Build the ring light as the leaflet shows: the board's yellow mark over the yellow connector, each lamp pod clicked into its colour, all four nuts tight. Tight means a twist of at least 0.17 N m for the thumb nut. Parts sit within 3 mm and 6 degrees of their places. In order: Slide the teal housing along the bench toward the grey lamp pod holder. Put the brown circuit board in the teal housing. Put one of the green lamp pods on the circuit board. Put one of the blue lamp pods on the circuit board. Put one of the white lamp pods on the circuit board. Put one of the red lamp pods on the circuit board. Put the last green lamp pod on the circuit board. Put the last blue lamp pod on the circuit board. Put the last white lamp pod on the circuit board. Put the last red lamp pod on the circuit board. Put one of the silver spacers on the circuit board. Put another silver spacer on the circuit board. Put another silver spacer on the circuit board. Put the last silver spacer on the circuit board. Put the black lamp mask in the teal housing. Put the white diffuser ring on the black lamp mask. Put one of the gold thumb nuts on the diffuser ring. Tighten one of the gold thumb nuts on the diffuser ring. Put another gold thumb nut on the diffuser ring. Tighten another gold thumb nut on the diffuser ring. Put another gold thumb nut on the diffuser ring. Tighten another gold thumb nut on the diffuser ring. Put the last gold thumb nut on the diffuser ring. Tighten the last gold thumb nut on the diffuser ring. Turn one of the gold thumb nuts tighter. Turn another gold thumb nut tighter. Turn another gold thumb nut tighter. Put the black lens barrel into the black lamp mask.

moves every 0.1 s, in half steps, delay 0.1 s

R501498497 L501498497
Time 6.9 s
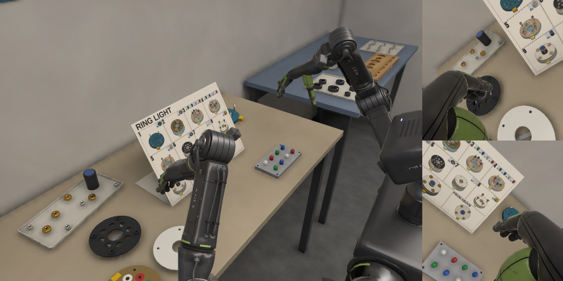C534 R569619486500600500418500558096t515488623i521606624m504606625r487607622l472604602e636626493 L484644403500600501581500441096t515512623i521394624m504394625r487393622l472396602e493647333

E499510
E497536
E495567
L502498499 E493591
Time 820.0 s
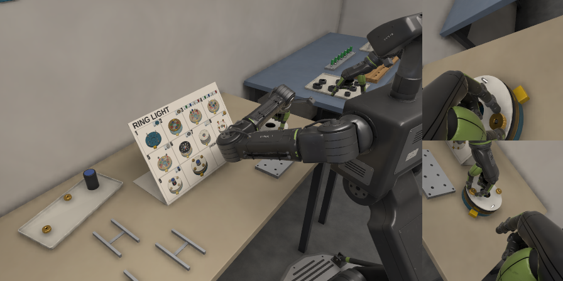C534 R636644542499600499402499521072t515488623i515605624m507544575r490540567l479539559e733617532 L574677538501600501485501401009t512470625i521437625m507456571r490460565l478460558e517646459

Lt494500499i503499499
Lt494502499i503496499
Lt498503500i501496500
L499496497t503504500i497496500
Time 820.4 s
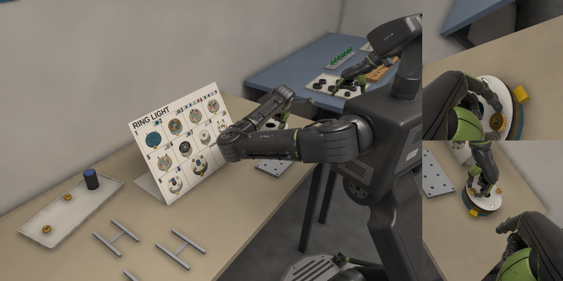C534 R636644543499600499402499521072t515488623i515605624m507544575r490540567l479539559e733617532 L573678538500600501485501401011t505471624i525435624m507456571r490460565l478460558e517646459

Lt508504500i492497500
Lt510502500i490498500
Lt508500500i493500500
Lt505495500i498504500
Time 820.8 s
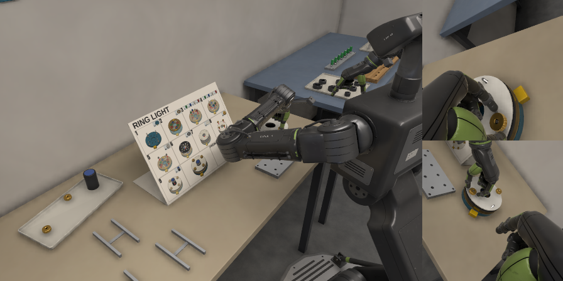C534 R636644542499600499402499521072t515488623i515605624m507544575r490540567l479539559e733617532 L574677538501600501484501401017t514475624i516431625m507456571r490460565l478460558e517645459

Lt502490499i501509499
Lt500488498i501511498
Lt498491498i501509498
hold
Lt498492498
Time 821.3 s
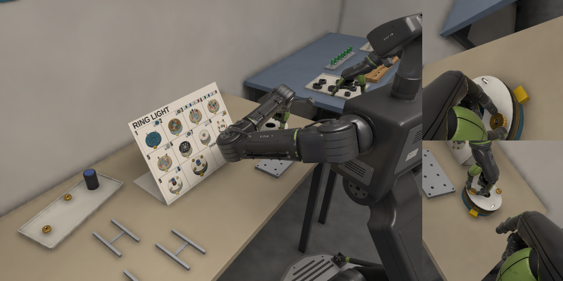C534 R636644542499600499402499521072t515488623i515605624m507544575r490540567l479539559e733617532 L574677538501600501484501401009t515470624i516436625m507456571r490460565l478460558e517645459

Lt497492498i502508498
Li503509498
hold
Lt497491498i503509498
Lt496491498
hold
Lt496501500i501498500
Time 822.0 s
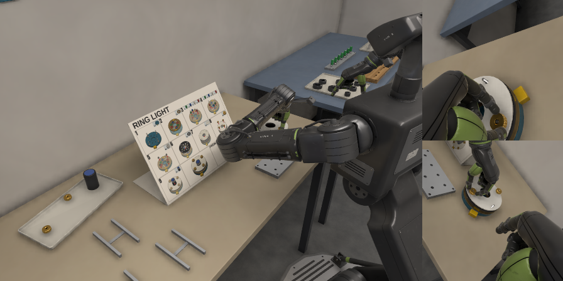C534 R636644542499600499402499521072t515488623i515605624m507544575r490540567l479539559e733617532 L574677538501600501485501401009t515470625i519437625m507456571r490460565l478460558e517645459

Lt495504500i501495500
Li501495500
Lt499503500i499496500
Lt504502500i497498500
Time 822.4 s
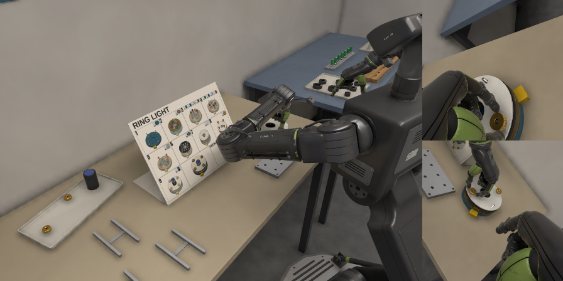C534 R636644543499600499402499521072t515488623i515605624m507544575r490540567l479539559e733617532 L573677538500600501485501401014t510473625i520433625m507456571r490460565l478460558e517645459

Lt506502500i495499500
hold
Lt503497499i498503499
Lt501492499i500508499
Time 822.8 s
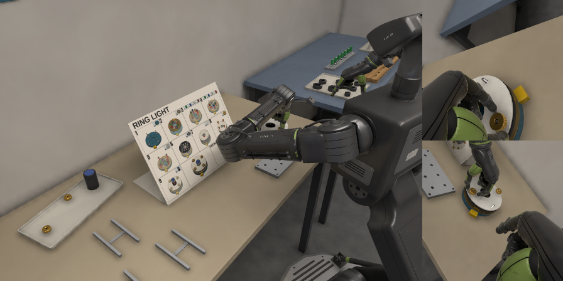C534 R636644542499600499402499521072t515488623i515605624m507544575r490540567l479539559e733617532 L574677538501600501484501401017t516475625i515431625m507456571r490460565l478460558e517645459

Lt501488498i501512498
Lt498490498i501510498
hold
L499498497
hold
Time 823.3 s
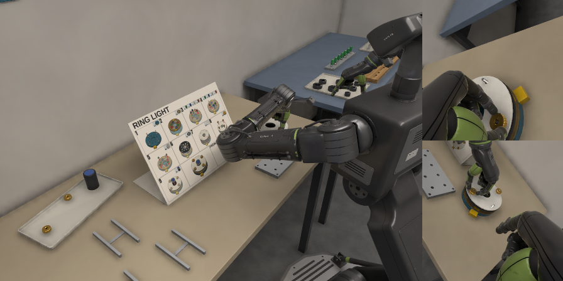C534 R636644542499600499402499521072t515488623i515605624m507544575r490540567l479539559e733617532 L574677538501600501484501401009t515470624i516436624m507456571r490460565l478460558e517645459

Lt498492498i502508498
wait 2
Lt498492498i502508498
hold
Lt498501500i501499500
Lt498504500i501496500
Lt498505500i501495500
Li500496500
Lt501502500i498498500
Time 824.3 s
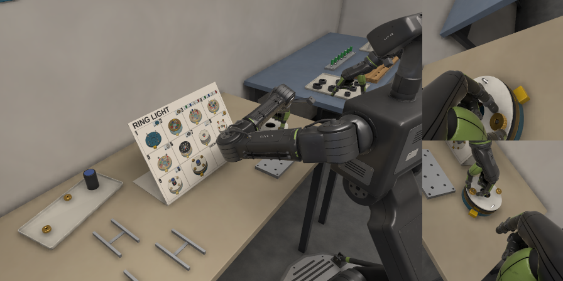C534 R636644543499600499402499521072t515488623i515605624m507544575r490540567l479539559e733617532 L574677538500600501485501401014t514473624i518433625m507456571r490460565l478460558e517645459

Lt502501500i497499500
Lt503501500
Lt502498500i498502500
Lt501494499i500506499
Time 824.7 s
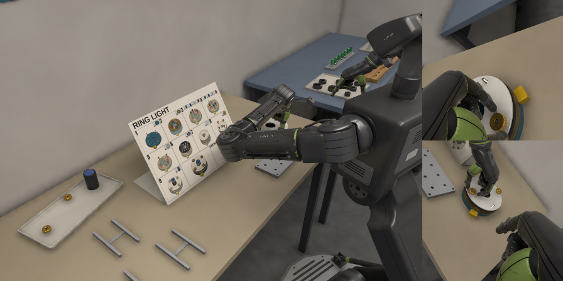C534 R636644542499600499402499521072t515488623i515605624m507544575r490540567l479539559e733617532 L574677538501600501484501401017t516475624i515431625m507456571r490460565l478460558e517645459

Lt501489499i501511499
Lt500489498i501511498
Lt498492498i501509498
hold
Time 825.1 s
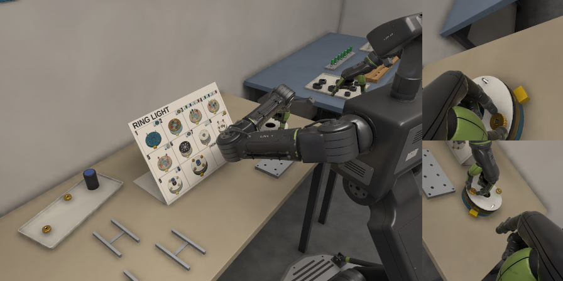C534 R636644542499600499402499521072t515488623i515605624m507544575r490540567l479539559e733617532 L574677538501600501484501401009t516470624i515436625m507456571r490460565l478460558e517645459

hold
hold
hold
Lt498492498i502508498
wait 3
Lt499503500i500498500
Lt499506500i501495500
Li500495500
hold
Lt501501500i498499500
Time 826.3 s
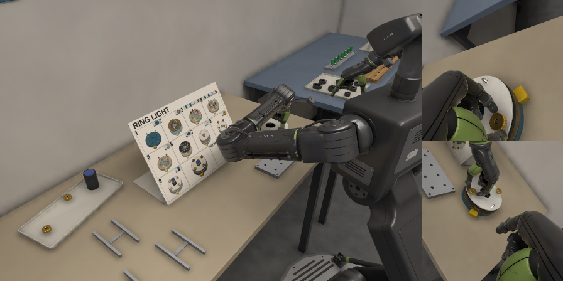C534 R636644543499600499402499521072t515488623i515605624m507544575r490540567l479539559e733617532 L574677538500600501485501401015t515474624i517432625m507456571r490460565l478460558e517645459

Lt502500500
Lt502499500i499501500
Lt501496500i500504500
Lt501491499i501509499
Lt500489498i501511498
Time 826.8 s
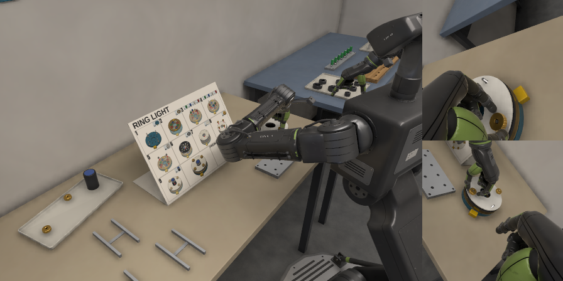C534 R636644542499600499402499521072t515488623i515605624m507544575r490540567l479539559e733617532 L574677538501600501484501401013t516473624i515433625m507456571r490460565l478460558e517645459

Lt498491499i501510498
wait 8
Lt500493498i501507498
Lt500499499i501501499
Lt500505500i500496500
Lt499506500i500495500
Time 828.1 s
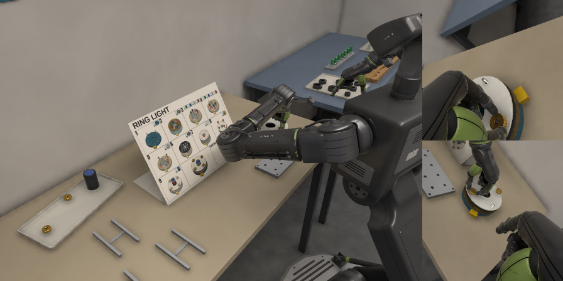C534 R636644542499600499402499521072t515488623i515605624m507544575r490540567l479539559e733617532 L574677538501600501484501401010t516470624i516436625m507456571r490460565l478460558e517645459

hold
hold
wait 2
Lm500500501
Lm500500502r500500501l500500501
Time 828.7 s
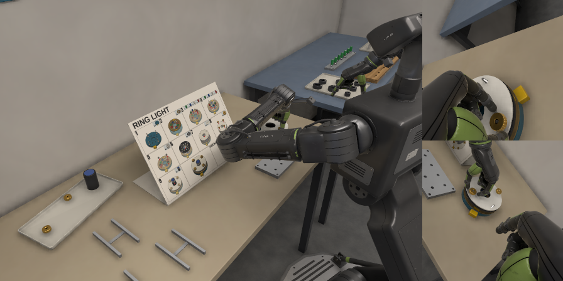C534 R636644542499600499402499521072t515488623i515605624m507544575r490540567l479539559e733617532 L574677538501600501484501401017t515476624i516431625m507456572r490460565l478461559e517645459

Li500500501m500501503
Lm500500502r500500501l501500501
Lm500500501
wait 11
L499490497t500504500i499496500
L499482497
L499468497
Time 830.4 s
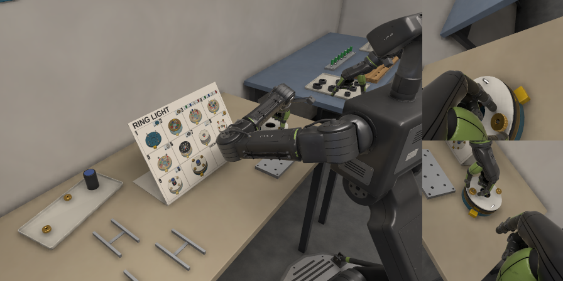C534 R636644542499600499402499521072t515488623i515605624m507544575r490540567l479539559e733617532 L574676538501600501484501401020t515477624i515429626m507456574r490460566l479461559e516645459

L498458496
L490458486
L480464472
L467472455
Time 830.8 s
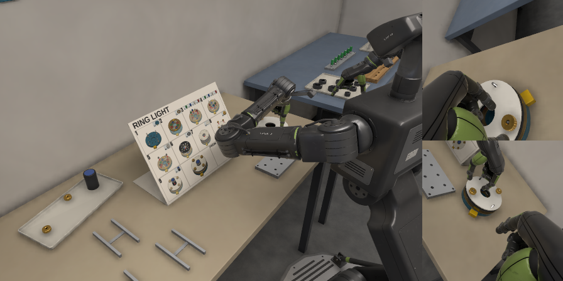C534 R636644543499600499402499521072t515488623i515605624m507544575r490540567l479539559e733617532 L572668536500600501484501401023t515480624i515427626m507456574r490460566l479461559e515641460

L457482441
L452488435498498499500
L450488434
L452490435
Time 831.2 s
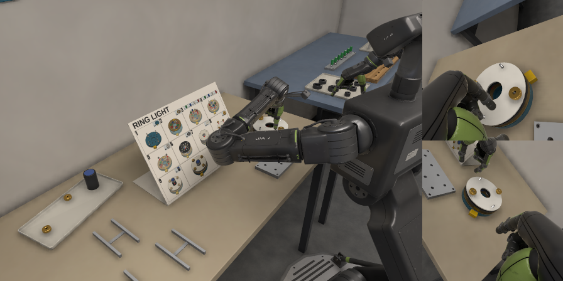C534 R636644542499600499402499521072t515488623i515605624m507544575r490540567l479539559e733617532 L562664524501600501485501401023t515480624i515427626m507456574r490460566l479461559e509639448

L452490435
L451490437
L452490438500498500500
L458490447e493474424
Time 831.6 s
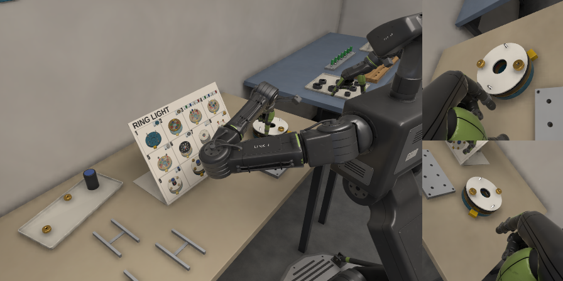C534 R636644542499600499402499521072t515488623i515605624m507544575r490540567l479539559e733617532 L552663510501600501486501401023t515480624i515427626m507456574r490460566l479461559e504636429

L465490458
L478492471
L488496482498500499500
L493498493
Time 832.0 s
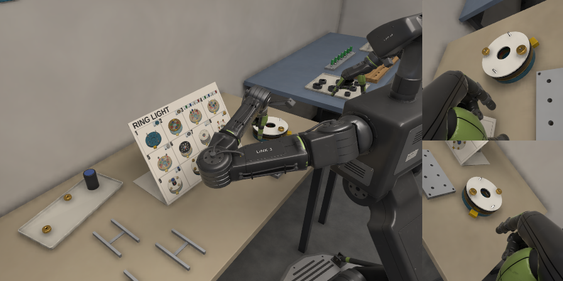C534 R636644542499600499402499521072t515488623i515605624m507544575r490540567l479539559e733617532 L545661502501600501486501401023t515480624i515427626m507456574r490460566l479461559e503632415

L497498498
hold
hold
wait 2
B499505502
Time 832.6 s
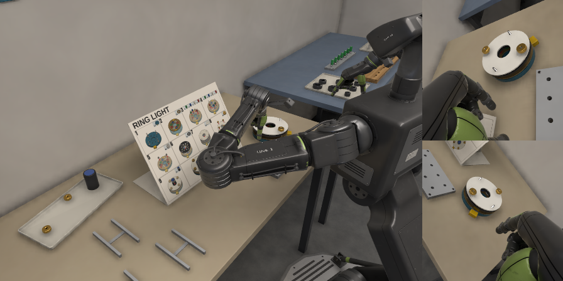C534 R636644542499600499402499521072t515488623i515605624m507544575r490540567l479539559e733617532 L544661501501600500486501401023t515480624i515427626m507456574r490460566l479461559e503632413

B498514506
B497525511
B495534515
B494542518
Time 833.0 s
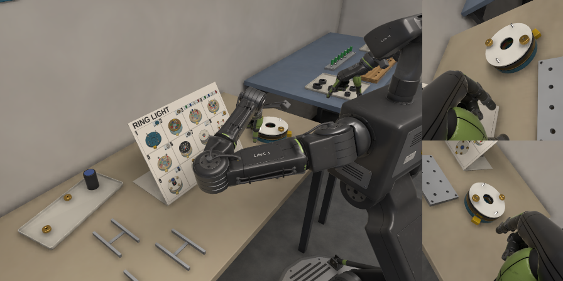C534 R628645538498600499402498519072t515488623i515605624m507544575r490540567l479539559e727617531 L538661495501600500489500401023t515480624i515427626m507456574r490460566l479461559e499631407

B493549521
B492555523
B491560525
B490562527
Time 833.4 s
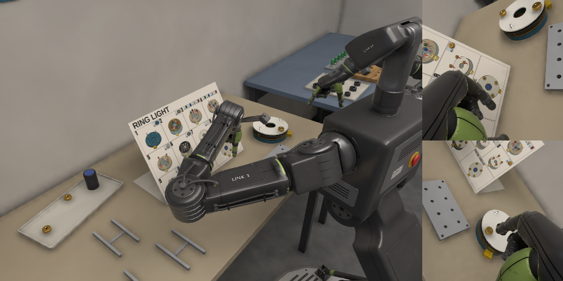C534 R604644522499600499401499512072t515488623i515605624m507544575r490540567l479539559e705617522 L517661473501600500495500400023t515480624i515427626m507456574r490460566l479461559e486631384

B490563528
B490562527
B491560525
B492556524
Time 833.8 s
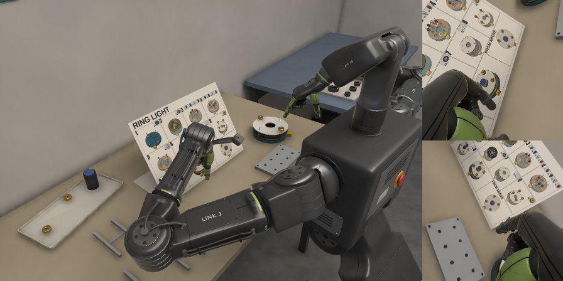C534 R577644500499600499400499504072t515488623i515605624m507544575r490540567l479539559e678617509 L494661444501600501504501400023t515480624i515427626m507456574r490460566l479461559e470632354

B492551522
B493544519
B495536515
B496527512
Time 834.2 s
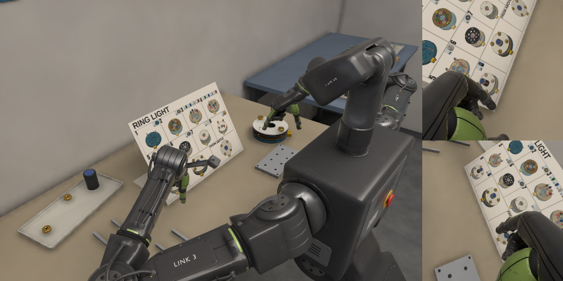C534 R557644481499600499400499497072t515488623i515605624m507544575r490540567l479539559e656617496 L478661420501600501510501401023t515480624i515427626m507456574r490460566l479461559e459632328

B498517508
B500507503
B504507503
B512516508
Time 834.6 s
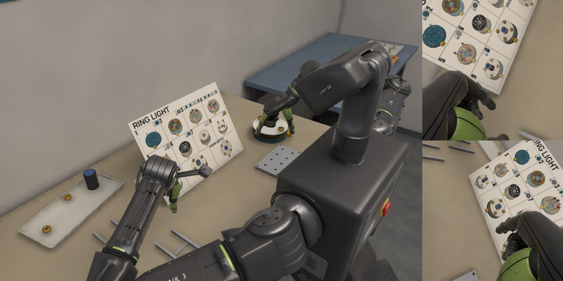C534 R551644476499600499400499495072t515488623i515605624m507544575r490540567l479539559e647617491 L473661413501600501512501401023t515480624i515427626m507456574r490460566l479461559e455632318

B522529515
B528538520
B531543522
B531543521
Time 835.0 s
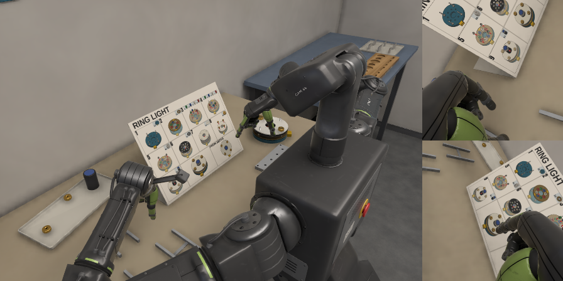C534 R530644472499600499400499491072t515488623i515605624m507544575r490540567l479539559e629617492 L456661405501600501517501401023t515480624i515427626m507456574r490460566l479461559e445631310

B528538518
B521528514
B512516509
hold
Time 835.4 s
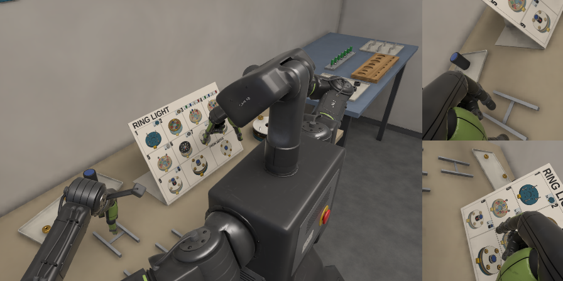C534 R506644465500600499401499485072t515488623i515605624m507544575r490540567l479539559e604617490 L435662395502600501522501402023t515480624i515427626m507456574r490460566l479461559e429631299

hold
hold
hold
hold
